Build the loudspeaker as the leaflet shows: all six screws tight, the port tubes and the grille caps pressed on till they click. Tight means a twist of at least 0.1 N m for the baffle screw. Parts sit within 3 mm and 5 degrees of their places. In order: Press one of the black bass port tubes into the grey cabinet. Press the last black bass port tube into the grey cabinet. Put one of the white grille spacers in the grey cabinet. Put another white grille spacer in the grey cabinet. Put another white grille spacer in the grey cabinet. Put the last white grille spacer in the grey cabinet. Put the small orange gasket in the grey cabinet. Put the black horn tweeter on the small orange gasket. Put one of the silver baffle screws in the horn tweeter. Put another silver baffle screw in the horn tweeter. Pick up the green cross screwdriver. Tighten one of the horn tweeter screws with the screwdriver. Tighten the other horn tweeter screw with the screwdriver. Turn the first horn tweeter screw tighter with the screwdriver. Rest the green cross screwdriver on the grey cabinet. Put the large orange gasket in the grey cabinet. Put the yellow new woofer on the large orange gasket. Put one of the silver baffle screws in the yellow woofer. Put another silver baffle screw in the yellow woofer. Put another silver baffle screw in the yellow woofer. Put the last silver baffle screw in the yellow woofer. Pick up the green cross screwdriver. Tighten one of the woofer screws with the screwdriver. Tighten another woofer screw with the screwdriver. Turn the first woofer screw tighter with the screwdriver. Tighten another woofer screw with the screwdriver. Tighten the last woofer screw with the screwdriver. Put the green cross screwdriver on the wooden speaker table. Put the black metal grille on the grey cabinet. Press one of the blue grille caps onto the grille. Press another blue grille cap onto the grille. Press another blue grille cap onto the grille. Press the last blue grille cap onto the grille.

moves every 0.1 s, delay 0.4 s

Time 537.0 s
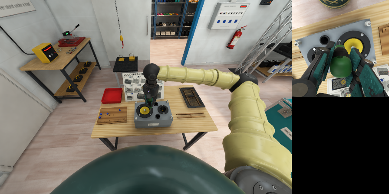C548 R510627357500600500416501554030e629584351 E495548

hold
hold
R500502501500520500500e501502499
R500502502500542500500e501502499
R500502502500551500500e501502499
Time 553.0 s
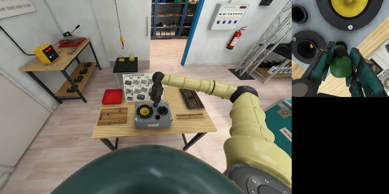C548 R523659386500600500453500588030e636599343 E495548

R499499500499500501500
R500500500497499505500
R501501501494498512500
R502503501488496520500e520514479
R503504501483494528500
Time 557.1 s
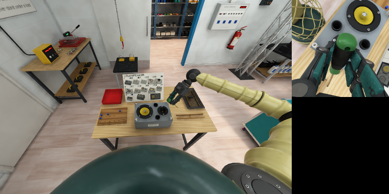C548 R553647371457589484465500594032e670595303 E495548

R527541483503510480500e500510498
R527541483502509480500e497511502
R527543482501509480500e495515505
R526542483501509480500e494517507
R524538484501508482500e492517508
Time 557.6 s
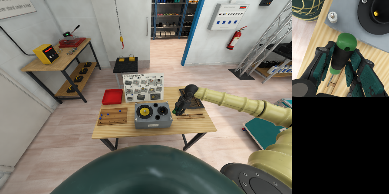C548 R569670362489599498483500599032e673596296 E495548

R521532486500507484500e492515507
R515524489499506488500e493513507
R510516493499504491500e494510506
R504508496
hold
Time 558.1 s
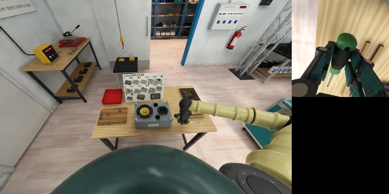C548 R583691353523597500500500600032e671602297 E495548

hold
hold
R500504501
R501508501500500499500
R500508501
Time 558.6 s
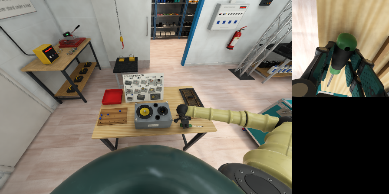C548 R588700350535594498506500600032e669607299 E495548

R499505500
R499503500
R500502500
hold
R500502500
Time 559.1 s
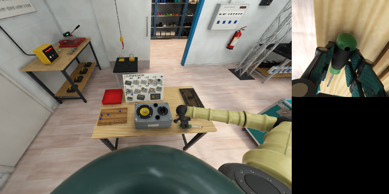C548 R588703350536593497506501600032e669608300 E495548

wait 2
R499501500501500500517
R499500500
hold
R499498500
R498493500
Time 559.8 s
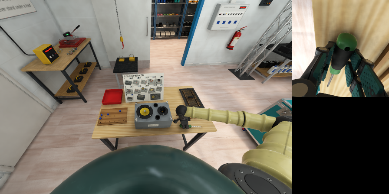C548 R588703350536593497506501600032e668609301 E495548

R497486500
R496478500
R495474501e502494500
R498478507499500501500e502495499
R504487514499500502500e503494498
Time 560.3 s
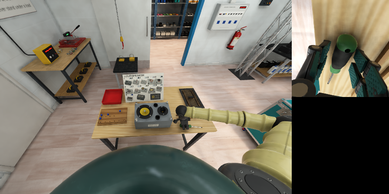C548 R588703350536593498506500600049e668608301 E495548

R512494527500499503500e503492498
R517499537500498505500e503493498
R522500547500498506500e502493499
R524500552501498507500e501495501
R525500554501498507500e499496504
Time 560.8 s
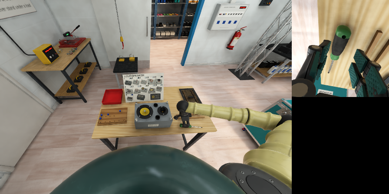C548 R587692353535594498506500600049e670605300 E495548

R525500554501498507500e497498507
R525499555501497507500e495498509
R525500554501497507500e493501512
R525500554501497507500e491503515
R525500555501498507500e489505517
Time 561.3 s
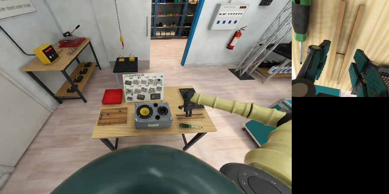C548 R597691375525597499502501600049e670601301 E495548

R524499555501498507500e486505520
R524500553501497506500e484506522
R521500548501497506500e483506523
R518500541501498505500e484506521
R514499531501499503500e487505517
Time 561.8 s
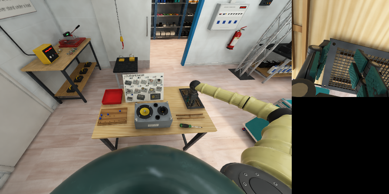C548 R611692405513599499498501600049e666602308 E495548

R509499521501499502500
R503500510
R501499503
hold
hold
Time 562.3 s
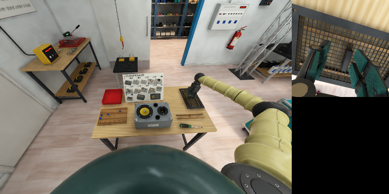C548 R624692431501600499494501600049e657605320 E495548

hold
hold
R502504505500500500477
R505509511
R506514516
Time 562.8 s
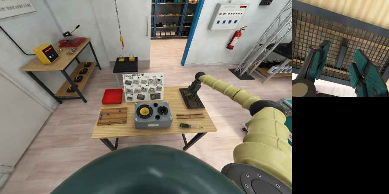C548 R625691434500600500493500600049e656605322 E495548

R507516516
R505515511
R503512504
R501509501e496507500
R500511500
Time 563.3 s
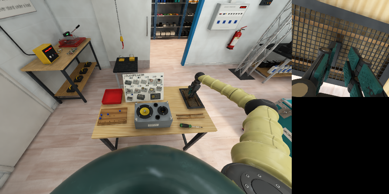C548 R627695439500600500493500600026e652607325 E495548

R500512500
hold
hold
R500499500
R498487500
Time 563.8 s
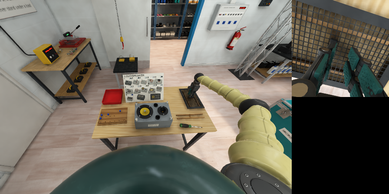C548 R629699443500600499493501600026e649610329 E495548

R495480499
R491479497e505495496
R492487498e502499498
hold
hold
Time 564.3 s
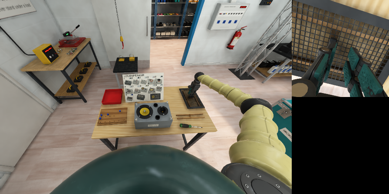C548 R628696442500600499493501600026e649608327 E495548

hold
hold
R499498499
R498497499
hold
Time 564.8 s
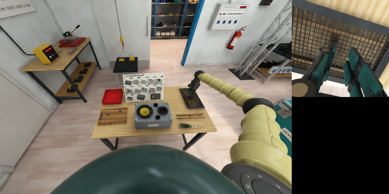C548 R626692441500600500493500600026e651607327 E495548

hold
R500499499
hold
hold
R501504496
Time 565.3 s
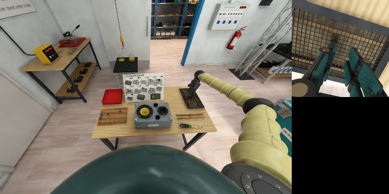C548 R626692441500600500493500600026e651607327 E495548

R504510493500499500500
R507515489
R507516489
R504515492
R500512496
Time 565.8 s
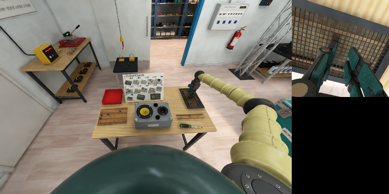C548 R626693440500600500493500600026e651607326 E495548

R499508499
R499505500e498506500
hold
hold
hold
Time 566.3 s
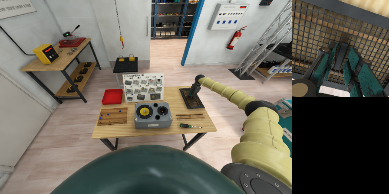C548 R629701436500600500492500600026e653608324 E495548

hold
hold
R500501500
hold
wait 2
R499499500500500500474
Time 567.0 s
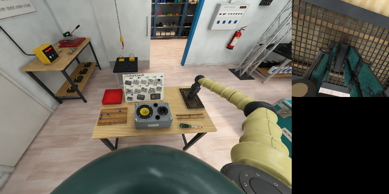C548 R629702437500600500492500600026e652610324 E495548

hold
hold
hold
hold
hold
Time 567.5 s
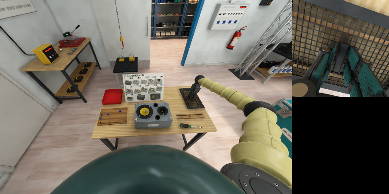C548 R629702437500600500492500600021e652610324 E495548

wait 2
R499498499
R499497499
R498492499
R496485498500499500500
R491476495500496500500
R484467491500494500500e510488492
R478459487500492500500e512486490
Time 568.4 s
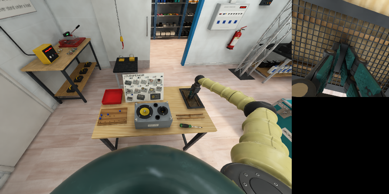C548 R629702437500600500492500600014e652610323 E495548

R473453484500490500500e512484491
R471449483499489500500e511482492
R470448483499489500500e509482494
R471449483499489501500e507483495
R470449483499488501500e506484497
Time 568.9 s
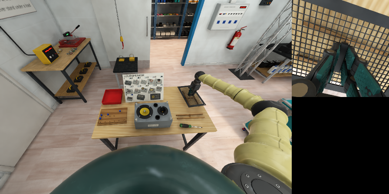C548 R622689433500600500484500599014e657604320 E495548

R470448483499488500500e504484499
R470448483499489500500e502486500
R470447484500489501500e501485502
R470449483500489501500e500486503
R467456481499487500500e498489505
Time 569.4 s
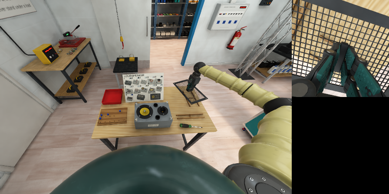C548 R606659423500600500462500592014e662594317 E495548

R461468478499485500500e496491507
R455483475499483500500e494497508
R452492473499481500500e493500510
R450497471499481500500e491502512
R450500470499481500500e489505513
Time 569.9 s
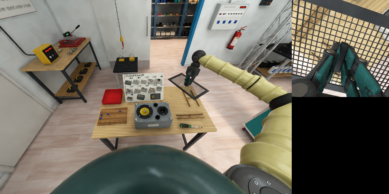C548 R590634414500600500442500582014e662587317 E495548

R450498472500481501500e487502515
R450501471499480501500e486504517
R451508471499481501500e484508518
R454518474500482500500e483511517
R456527475500483500500e481514517
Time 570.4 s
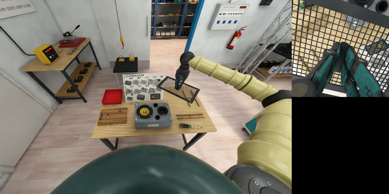C548 R565632398501600500418500557014e658589323 E495548

R457531474499484500500e480516517
R458530474499484501500e479518517
R457530475500483501500e477518518
R460528477500484500500e476518517
R465525479500487500500e477516515
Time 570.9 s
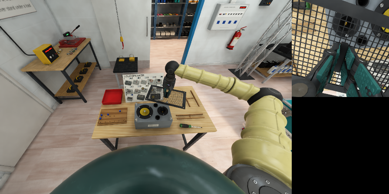C548 R540641384501600500404501527014e650593332 E495548

R472521483500490501500e482513511
R480515488500492501500e487510508
R488508492500495500500
hold
hold
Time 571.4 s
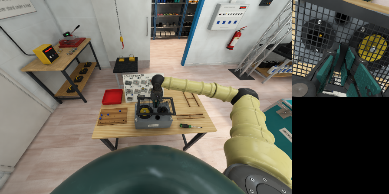C548 R520657372501600500400501500014e637602341 E495548

hold
hold
hold
R500500500
hold
hold
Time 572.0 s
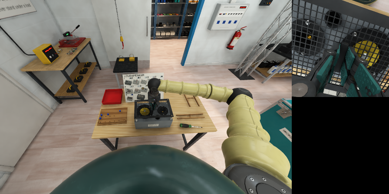C548 R516659369500600500400500494014e633604344 E495548

R500499500
hold
R500500500
R500505500
R500509500
R499509500
R499505500
R499503500
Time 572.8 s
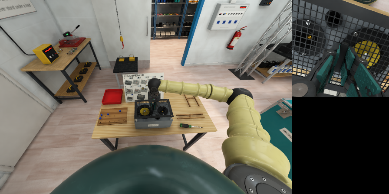C548 R516660369500600500400500494014e633604344 E495548

R500503500e501505498
hold
R500500500
hold
hold
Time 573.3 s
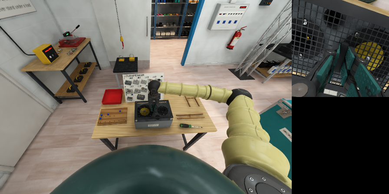C548 R516664369500600500400500494014e633605343 E495548

R499501499
R500503499
R500504500
R500502500
hold
hold
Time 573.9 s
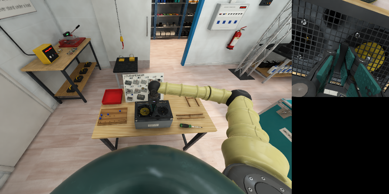C548 R516665370500600500400500494014e633607343 E495548

R500500500499500500514
R500500500499500500512
R500500500500500500500
hold
R500499500
R500497500
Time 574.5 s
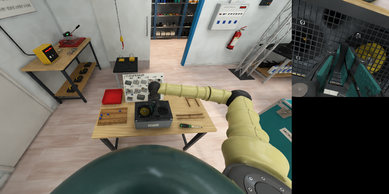C548 R516666370500600500400500494014e634607343 E495548

R499489500
R497482500e498494504
R485481502e487496511
R470485504e473499519
R456492508e459502526
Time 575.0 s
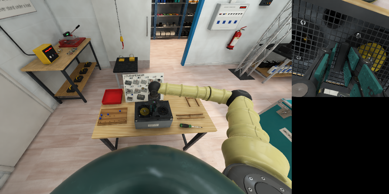C548 R516666370500600500400500494026e634607343 E495548

R446499509e451505528
R443501509500499500500e446506527
R443501509e446505524
R443502509e445505521
R444505510e446505518
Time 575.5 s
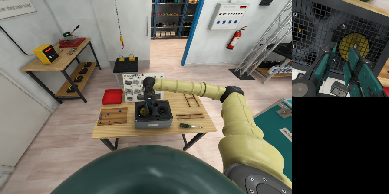C548 R505658372500600500400500494026e623605350 E495548

R448516509e451510512
R454529507e456516507
R458537507501499501500e459519503
R460541507e461520501
R461541506e461520499
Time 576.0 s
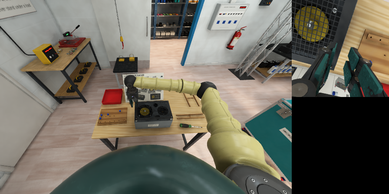C548 R475659377500600499400500493026e594608363 E495548

R461541506e461520497
R465537506e464517496
R470532505e469515496
R478524504e477511496
R486517502e485508497
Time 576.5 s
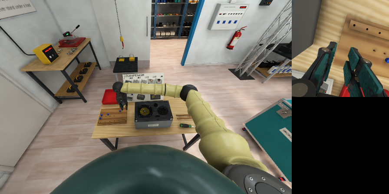C548 R452678381500600499400500492026e571617365 E495548

R493508502e493504499
hold
hold
R501500500500499500500
hold
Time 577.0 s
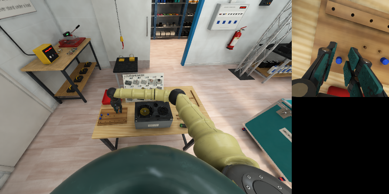C548 R437693383500600499400500492026e555624363 E495548

hold
R499504505
R499508510
R498512514e494504498
R498514515e494506497
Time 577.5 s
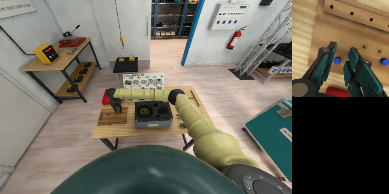C548 R437693383500600500400500491026e555624363 E495548

R499513510e495505497
R500511505e498504498
R500508501e499504498
R500506500
hold
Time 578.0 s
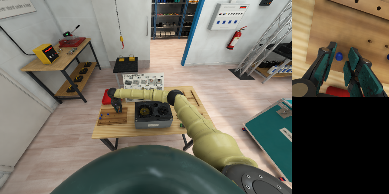C548 R436698389500600499400500491026e552626362 E495548

hold
hold
R501500500500501500474
hold
R500500499500500500500
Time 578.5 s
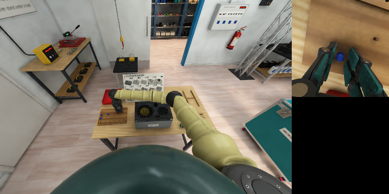C548 R436703390500600500400500491026e552628362 E495548

hold
hold
hold
R500499500
R500498500
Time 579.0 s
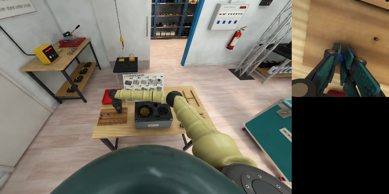C548 R436703390500600500400500492011e552628362 E495548

R500496500
R501490500
R504482500e506493504
R513474500e516490505
R524467500e527486506
R534460501e537481506
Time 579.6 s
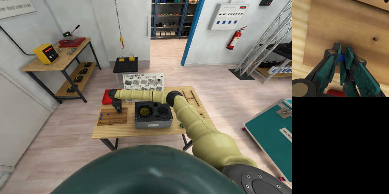C548 R436702390500600500400500492011e552627362 E495548

R540457501e542480505
R543455501e543478503
R543455501e543477502
R543455501e541477500
R543457501e541478498
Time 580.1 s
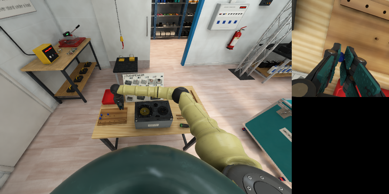C548 R445687390500600500400500491011e563620365 E495548

R548466501e545481494
R554478500e550487489
R559489501e554492483
R562496501e555494479
R563500501e555495476
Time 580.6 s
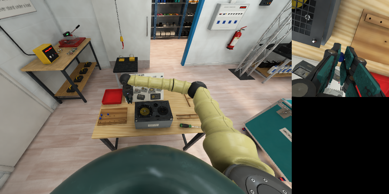C548 R469663390500600501400500491011e587608365 E495548

R562500501e553494474
R562500501e551493472
R562500501e549493470
R561500500e547493468
R560499501e544491467
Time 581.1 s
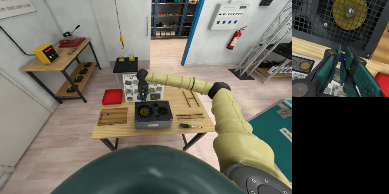C548 R500657391500600500400500491011e615604355 E495548

R555500501e538491468
R547501501e531493472
R534502500e522495479
R523504500e515498486
R511502500
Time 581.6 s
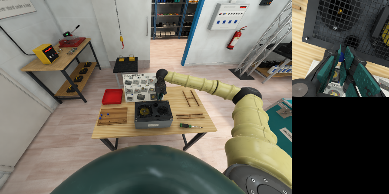C548 R533657391500600500400500491011e641599339 E495548

hold
hold
hold
hold
hold
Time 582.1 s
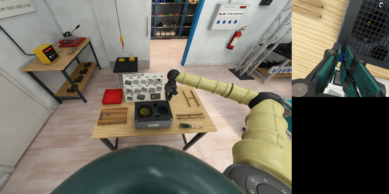C548 R550658392500600500400500492011e652597328 E495548

R499504500
R499508500
R499509500
R500507500
R500506500
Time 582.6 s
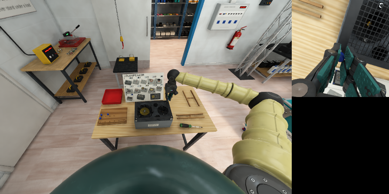C548 R550658392500600500400500491011e652597329 E495548

R499505500
R499504500
R500503500
R500502499
hold
